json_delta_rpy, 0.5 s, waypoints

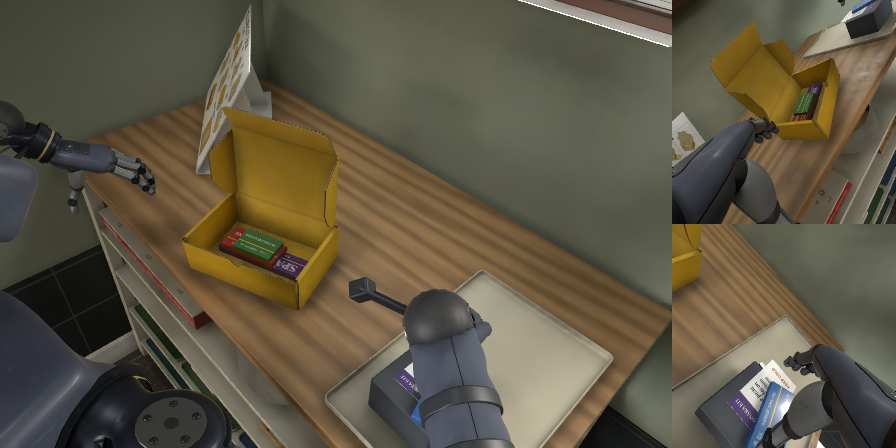R 394 -401 1022, -1 0 -100, 99 -10 -1, 96, tips 15 -12 123, 21 103 125, 4 106 125, -12 106 121, -28 104 102. L 449 247 1024, 12 -13 -98, -63 76 -17, 96, tips 15 24 116, 22 -118 116, 4 -119 118, -12 -119 114, -28 -114 95. Base. Camera -72 -450 1653, 69 31 -66, 44 -90 3

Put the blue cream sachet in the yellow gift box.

{"right": {"position": {"x": -5.6, "y": -5.0, "z": -1.2}, "rotation": {"roll": 0.3, "pitch": -1.0, "yaw": 16.8}, "grip": 0.99, "thumb": {"thumb_x": 0.2, "thumb_y": 4.0, "thumb_z": 1.8}, "index": {"index_x": 0.2, "index_y": -1.4, "index_z": 0.8}, "middle": {"middle_x": 0.0, "middle_y": -2.6, "middle_z": 0.2}, "ring": {"ring_x": 0.0, "ring_y": -2.2, "ring_z": 0.0}, "little": {"little_x": 0.1, "little_y": -2.0, "little_z": 1.6}}, "left": {"position": {"x": 0.0, "y": 0.1, "z": 0.0}, "index": {"index_x": 0.0, "index_y": 0.2, "index_z": 0.1}, "middle": {"middle_x": 0.0, "middle_y": 0.4, "middle_z": 0.5}, "ring": {"ring_x": 0.0, "ring_y": -0.6, "ring_z": -0.4}, "little": {"little_x": -0.3, "little_y": -1.3, "little_z": -1.7}}, "base": {"forward": 0.1, "left": 0.0, "turn_left": 0.0}}
